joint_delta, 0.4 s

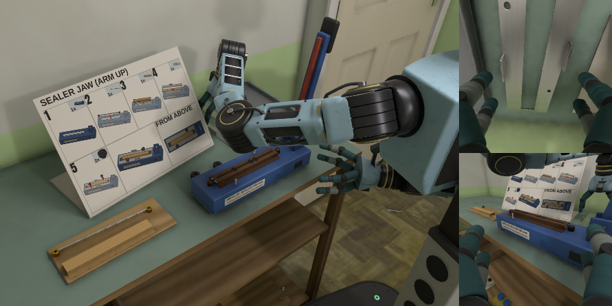R joints -29 11 -65 118 -67 -8 135, 206 196 92, 56 83 -2, 83 -56 1, 112, tips 19 -66 131, 19 66 131, -19 66 131, -19 -66 131. L joints 54 42 -48 78 -130 89 136, 598 328 53, 24 10 -97, -39 92 0, 97, tips 18 56 131, 19 -56 131, -19 -56 131, -19 56 131. Torso joints 653. Base. Camera -430 750 757, 71 -33 -62, -39 -92 4

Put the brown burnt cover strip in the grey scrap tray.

Rt500500500i500500500m500500500r500500500 L491542514600525545516476t500487500i500513500m500512500r500488500 B500500500
